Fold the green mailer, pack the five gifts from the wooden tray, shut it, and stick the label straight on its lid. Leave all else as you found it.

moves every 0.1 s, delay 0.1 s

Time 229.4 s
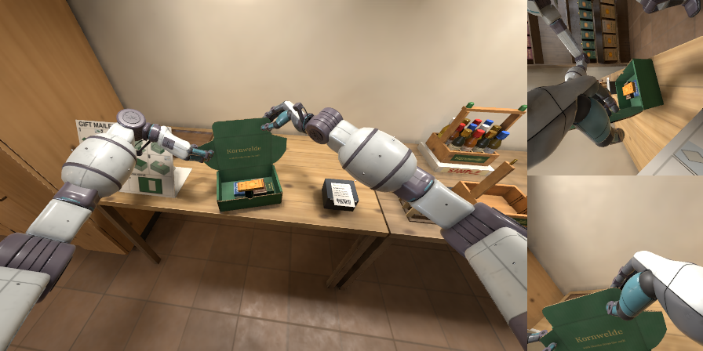C545 R503598422421555525515479596021t522535653i530575655m506577655e622599301 L438623408555559559427500568040t521472653i530412655m506412655e379603289 E494545

R503503490527483496500t499505500i500494500m500494500e524477494
R503503487533481497500t499505500i500494500m500494500e525464500
R504508485535481497500t500505500i500493500m500494500
R505511485535481498500t500505500i500498499m500494500
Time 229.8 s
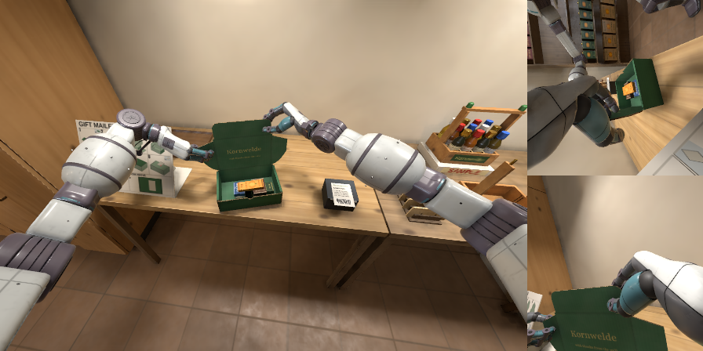C545 R504599418418550527492442581008t521541653i530570656m506569655e630588301 L438623408555559559427500568040t521472653i530412655m506411655e379603289 E494545

R504516485538480497500t500504499i500493498m500499499
R503522487543479495500t499513495i499486494m500497497 Lm500502499
R502527490549479494500t499522491i499477491m501495496 Lm500503499
R502530494553479493500t497522491i499474489m501494497
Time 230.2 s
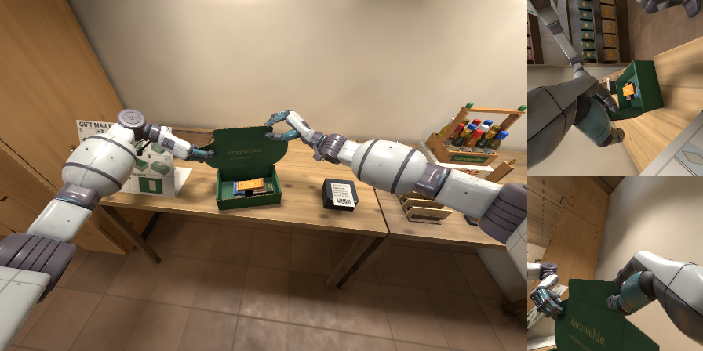C545 R505603412413539530471410533000t527548652i529572656m506564653e627584306 L438623409555559559427500568040t521472653i530412655m506411655e379603289 E494545

R501533499555481493500t495517493i499472488
R500531504555483494500i499472488e451509531 Lm500499500
R499528508551486494500t495517493m500496498e452503530
R499523510546490494500t495519492i497476489m500492496e457497527
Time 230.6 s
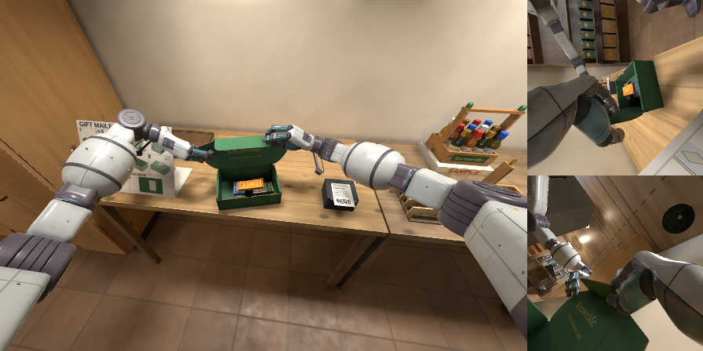C545 R505612411408521533465418455000t526548652i530570656m506565653e610589316 L438623408555559559427500568040t521472653i530412655m506412654e379603289 E494545

R500519509538493494500
R500516509529495495500
R501512507516498496500
R501509504504500497500t498518493m501490495
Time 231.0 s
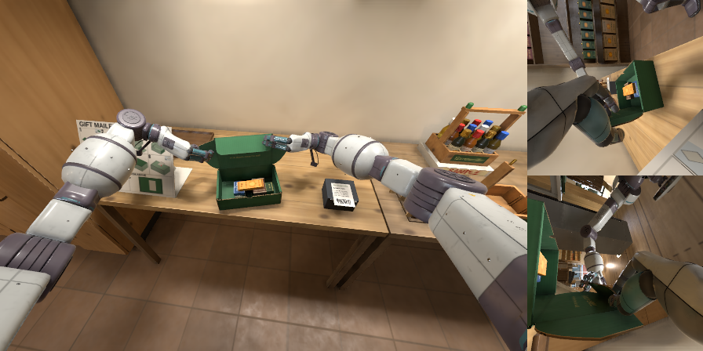C545 R505616415406508533468451419000t522548652i524569655m505566653e599588323 L438623409555559559427500568040t521472653i530412655m506412654e379603289 E494545

R502504498486502498500
R503499494470503500500
R503494492458506502500
R503490492452509504500
